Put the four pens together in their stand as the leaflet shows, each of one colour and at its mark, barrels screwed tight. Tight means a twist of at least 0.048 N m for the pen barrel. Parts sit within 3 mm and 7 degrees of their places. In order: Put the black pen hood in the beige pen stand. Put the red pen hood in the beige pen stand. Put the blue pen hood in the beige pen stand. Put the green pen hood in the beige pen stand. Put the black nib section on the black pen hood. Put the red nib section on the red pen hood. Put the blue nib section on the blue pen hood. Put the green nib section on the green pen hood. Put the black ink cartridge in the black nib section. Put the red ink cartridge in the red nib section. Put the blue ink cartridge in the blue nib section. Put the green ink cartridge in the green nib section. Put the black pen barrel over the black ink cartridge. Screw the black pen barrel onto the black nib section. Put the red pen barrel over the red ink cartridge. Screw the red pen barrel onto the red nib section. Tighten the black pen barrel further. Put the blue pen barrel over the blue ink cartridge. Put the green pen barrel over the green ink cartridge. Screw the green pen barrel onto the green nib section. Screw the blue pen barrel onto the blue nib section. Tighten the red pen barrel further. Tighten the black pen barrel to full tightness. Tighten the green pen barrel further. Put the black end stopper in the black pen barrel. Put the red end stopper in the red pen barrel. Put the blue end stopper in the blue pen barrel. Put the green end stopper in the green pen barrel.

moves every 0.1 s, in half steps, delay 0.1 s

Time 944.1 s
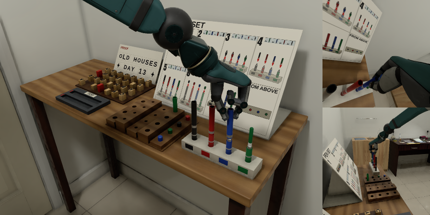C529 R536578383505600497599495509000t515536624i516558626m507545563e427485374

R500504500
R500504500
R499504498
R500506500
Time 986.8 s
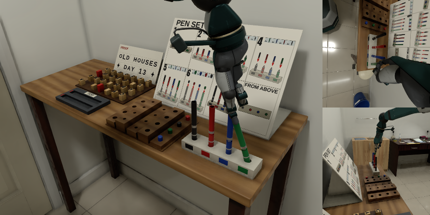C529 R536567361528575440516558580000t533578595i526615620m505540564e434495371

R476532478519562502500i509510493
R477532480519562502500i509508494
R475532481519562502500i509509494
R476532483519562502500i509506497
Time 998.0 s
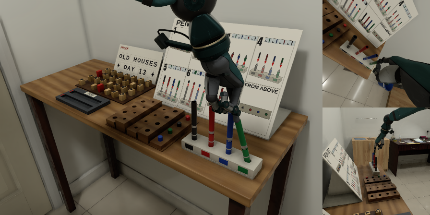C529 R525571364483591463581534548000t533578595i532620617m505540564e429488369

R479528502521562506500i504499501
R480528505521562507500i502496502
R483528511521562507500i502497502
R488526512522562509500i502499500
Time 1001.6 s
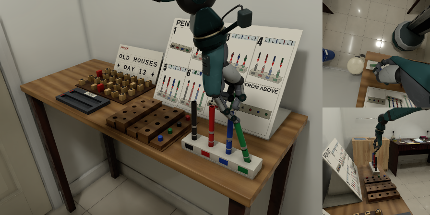C529 R543565381579558520446581477000t533578595i526604624m505540564e431490375

R508516507i503521490
R516514506i502522488
R522512505i502521487
R524512508501500497500
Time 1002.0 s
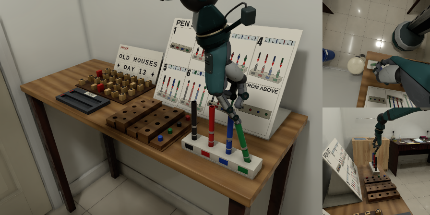C529 R545564381579558520446581477000t533578595i529611622m505540564e432492375

R522512509498494496500i502517489
R521514512496486495500i501515489
R514518515489466496500i501513491
R503520521482444495500i501511491
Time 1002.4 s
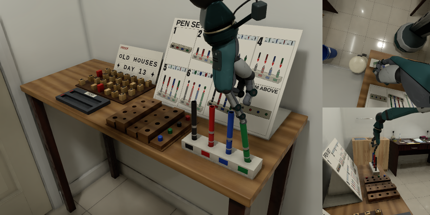C529 R548563382578558524449581471000t533578595i529618619m505540564e434495375

R492524524475422494500i502510491
R482526527469410495500
R474530524467404496500
R469528519467402496500i501507493
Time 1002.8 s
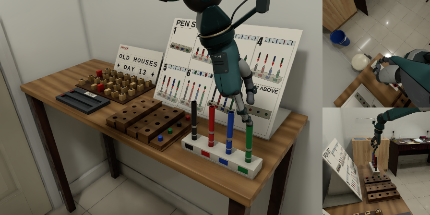C529 R544566386553566554484570431000t533578595i531621614m505540564e432492375

R466526512465402497500i499504496
R467522505466402499500i499503498
R468518498466402499500i498501500
R471516492464402500500i498499502
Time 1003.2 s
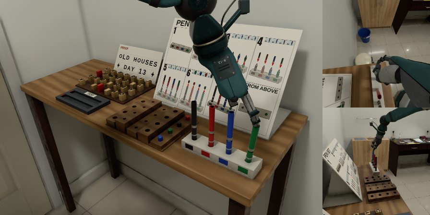C529 R536569385517578560531554422000t533578595i531623611m505540564e430489373

R474514484464402500500i498498503
R478512477465402501500i499497504
R484510472465402501500i499497503
R491510469465402501500i500496503
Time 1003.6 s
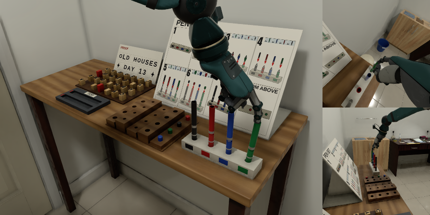C529 R530571378480592533583534456000t533578595i529620615m505540564e430489371

R499508467463402502500i500496503
R504504467464402504500i500496503
R510502466464402504500i499496503
R516500465464400504500i499496503
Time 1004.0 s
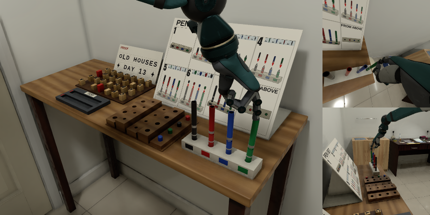C529 R530571370471595491595530511000t533578595i529617618m505540564e432493370

R520500468464400504500i500495503
R524500473465402506500i500493503
R529502477465402506500i500491503
R532502480465400506500
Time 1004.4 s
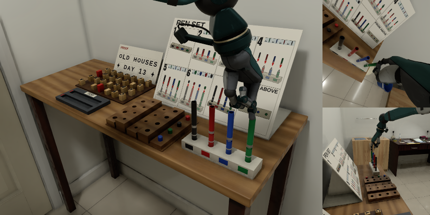C529 R536569364488589457573538557000t533578595i528611621m505540564e435497370

R533500486464400504500
R533500491466400503500
R532500498466400503500i502501500
R533500504466400503500i503503500
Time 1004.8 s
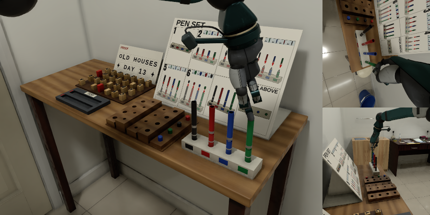C529 R544566364525576440523556580000t533578595i527604623m505540564e439504371

R529500510465400501500i503503500
R524502513467400501500
R518502518467400501500i502505498
R513504523467402501500i502507497
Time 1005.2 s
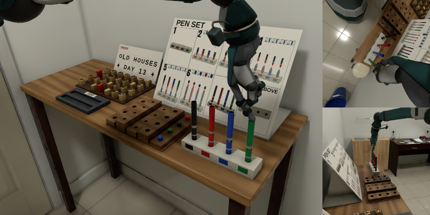C529 R550564369563563455470573561000t533578595i528602625m505540564e440507373

R502506523470414499500
R494510519478430500500i502508497
R487514511485454501500i501509497
R484516503492474502500i501510497
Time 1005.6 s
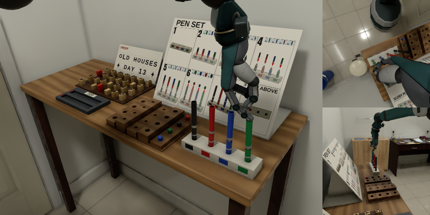C529 R551564375580557485446581523000t533578595i529602624m505540564e438502375

R481516498i501511496
R482518495499496503500i502513496
R489518496i502514495
Ri502515495
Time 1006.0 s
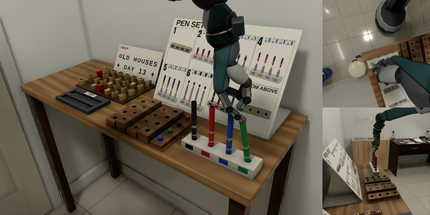C529 R547565375580558490443581516000t533578595i528602624m505540564e435497375

Ri503516493
Ri503517493
R501516497502504499500i503518492
R497518486508526498500i503520491
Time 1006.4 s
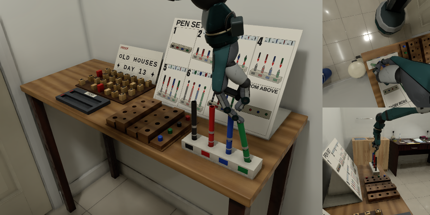C529 R547565375580559489443581517000t533578595i528603623m505540564e435496375

R492520475515550499500i503521491
R490522469519562498500i503521490
R486524467519564498500i504521490
R484524468520564499500
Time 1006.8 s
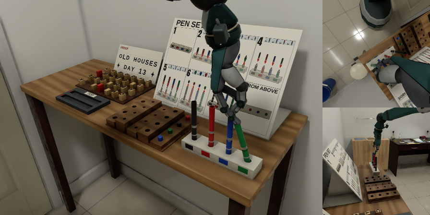C529 R545565370574560469454578543000t533578595i527606622m505540564e434496374

R484524468520564499500i506521490
R484524468520564499500i507521490
R484526468520564499500i507521489
R482528469520564499500
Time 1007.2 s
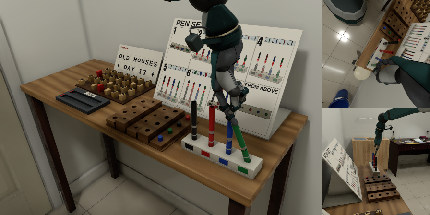C529 R540566364551567447485568572000t533578595i526611621m505540564e434494372

R481530469520564499500i508517490
R480530472521562501500
R480530472519562502500i509516491
R479532475521562501500i509513493
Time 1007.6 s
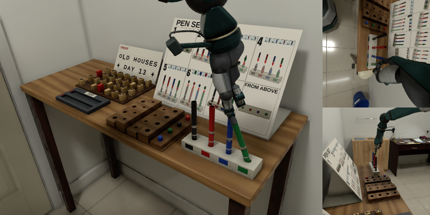C529 R535567362529575440517558580000t533578595i526614619m505540564e433493371

R477532476521562501500i509511494
R476534478521562501500i510511493
R475534481519562502500i511510493
R474536484520562504500
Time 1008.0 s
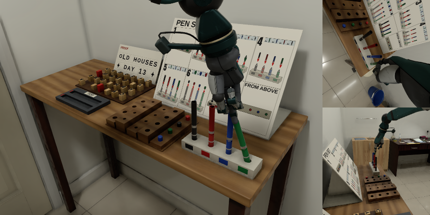C529 R530569362503584445553545572000t533578595i528617619m505540564e431491370

R474534488520562504500i509507495
R475534490521562506500i508505496
R476534492521562506500i508503498
R478532495521562506500i507501499
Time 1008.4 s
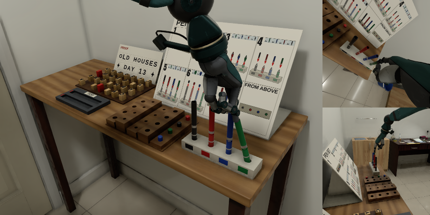C529 R524572365482592466584532544000t533578595i532621616m505540564e427486369

R479532499521560507500i505499500
R482530504521560507500i504499500
R485528510522562509500i503497502
R486526511522562509500i502494503
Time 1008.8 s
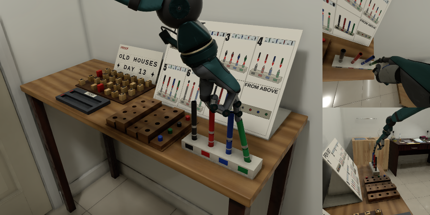C529 R521573369475596489596526513000t533578595i535621615m505540564e425484369

R489524514522562509500i501494503
R492522520523562511500i499494503
R495520522523562511500i497493504
R499520525525562510500i495491504
